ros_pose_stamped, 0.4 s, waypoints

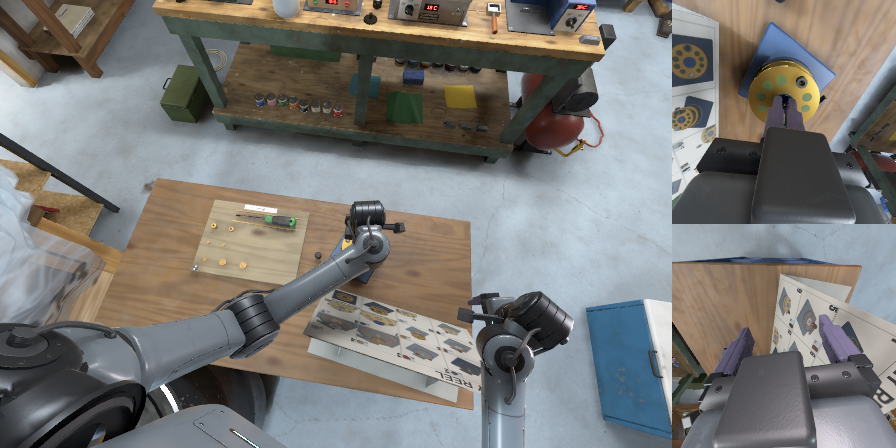R 401 -245 198, 0 0 -100, -86 -52 0, 94. L 476 92 97, 0 0 -100, 94 34 0, 8. Base. Camera 210 27 912, 33 18 -93, 47 -88 0
right_pose: {position: {x: 0.4011, y: -0.2453, z: 0.1983}, orientation: {x: -0.870, y: 0.492, z: 0.001, w: 0.000}}
right_gripper: {position: 0.0940}
left_pose: {position: {x: 0.4759, y: 0.0922, z: 0.0969}, orientation: {x: -0.576, y: -0.818, z: -0.001, w: 0.002}}
left_gripper: {position: 0.0078}
base: {forward: 0.0000, left: 0.0000, turn_left: 0.000}

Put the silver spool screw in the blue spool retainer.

right_pose: {position: {x: 0.4011, y: -0.2454, z: 0.1983}, orientation: {x: -0.870, y: 0.492, z: 0.001, w: 0.000}}
left_pose: {position: {x: 0.4751, y: 0.0926, z: 0.0939}, orientation: {x: -0.576, y: -0.818, z: -0.001, w: 0.002}}
left_gripper: {position: 0.0005}
